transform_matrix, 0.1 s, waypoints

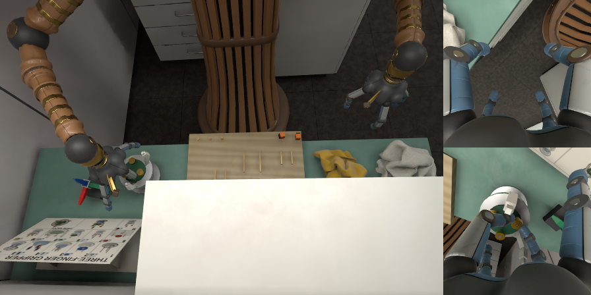R 604 -417 135, 0 0 -100, -31 -95 0, 19, tips 0 -20 178, 128 0 172, 0 19 178, -118 0 176. L 340 499 109, 0 0 -100, -1 -100 0, 150, tips 0 85 179, 85 0 179, 0 -84 179, -84 0 179. Base. Camera 861 50 1125, -33 -10 -94, -1 99 -10
right matrix: 0.952 -0.307 0.000 0.604 -0.307 -0.952 0.001 -0.417 0.000 -0.001 -1.000 0.135; gripper: 0.019; thumb: 0.000 -0.020 0.178; index: 0.128 0.000 0.172; middle: 0.000 0.019 0.178; ring: -0.118 0.000 0.176
left matrix: 1.000 -0.007 0.000 0.340 -0.007 -1.000 0.000 0.499 0.000 0.000 -1.000 0.109; gripper: 0.150; thumb: 0.000 0.085 0.179; index: 0.085 0.000 0.179; middle: 0.000 -0.084 0.179; ring: -0.084 0.000 0.179
base: 0.000 0.000 0.000

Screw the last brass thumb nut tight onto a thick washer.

right matrix: 0.907 -0.421 0.004 0.604 -0.421 -0.907 -0.003 -0.417 0.005 0.001 -1.000 0.136; thumb: 0.000 -0.021 0.178; middle: 0.000 0.020 0.178; ring: -0.119 0.000 0.175
left matrix: 1.000 -0.007 0.001 0.341 -0.007 -1.000 0.000 0.500 0.001 0.000 -1.000 0.109; gripper: 0.149; index: 0.084 0.000 0.179; middle: 0.000 -0.085 0.179; ring: -0.085 0.000 0.179
base: 0.000 0.000 -0.001
